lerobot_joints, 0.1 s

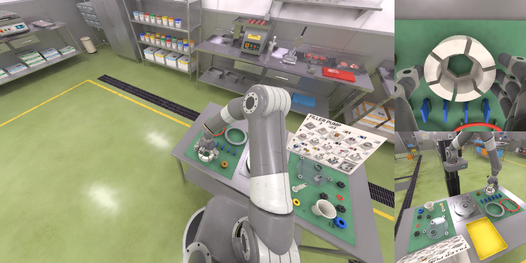R joints -21 51 21 108 -44 33 -23, 461 318 44, 0 0 -100, 14 99 0, 120, tips 0 -74 176, 30 70 178, 0 70 178, -30 70 178. Torso joints 905. Base. Camera 8 188 910, 55 25 -80, 41 -91 0
{"j1.pos": -21.4, "j2.pos": 50.6, "j3.pos": 20.7, "j4.pos": 107.6, "j5.pos": -43.8, "j6.pos": 32.9, "j7.pos": -23.3, "grip.pos": 79, "thumb_x.pos": 0.0, "thumb_y.pos": -73.9, "thumb_z.pos": 176.4, "index_x.pos": 30.3, "index_y.pos": 69.8, "index_z.pos": 178.1, "middle_x.pos": 0.0, "middle_y.pos": 69.8, "middle_z.pos": 178.1, "ring_x.pos": -30.3, "ring_y.pos": 69.8, "ring_z.pos": 178.1, "t1.pos": 905.3, "forward.pos": 0.0, "left.pos": 0.0, "turn_left.pos": 0.0}

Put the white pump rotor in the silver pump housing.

{"j1.pos": -21.4, "j2.pos": 50.5, "j3.pos": 20.7, "j4.pos": 107.7, "j5.pos": -43.8, "j6.pos": 32.9, "j7.pos": -23.3, "grip.pos": 75, "thumb_x.pos": 0.0, "thumb_y.pos": -70.9, "thumb_z.pos": 175.4, "index_x.pos": 30.3, "index_y.pos": 64.8, "index_z.pos": 178.1, "middle_x.pos": 0.0, "middle_y.pos": 64.8, "middle_z.pos": 178.1, "ring_x.pos": -30.3, "ring_y.pos": 64.8, "ring_z.pos": 178.1, "t1.pos": 905.3, "forward.pos": 0.0, "left.pos": 0.0, "turn_left.pos": 0.0}
